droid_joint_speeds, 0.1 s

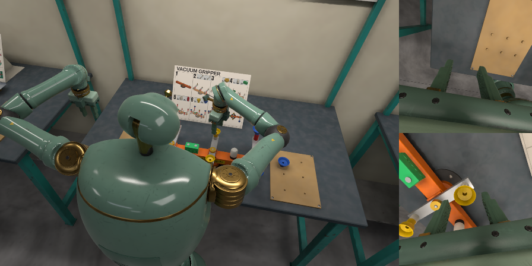R joints 89 35 -77 96 -138 121 128, 503 -164 169, 1 1 -100, 94 -34 0, 57. L joints 128 79 -109 115 142 -121 76, 391 402 242, 0 0 -100, -1 -100 0, 45. Torso joints 338. Base. Camera -354 -215 1019, 68 11 -72, 19 -98 3

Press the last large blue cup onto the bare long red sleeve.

[0.37, 0.37, -0.01, 0.06, 0.19, 0.26, -0.40, 0.48, -0.01, 0.00, 0.00, -0.01, 0.00, 0.01, -0.01, 0.59, 0.000, 0.000, 0.000, 0.00]
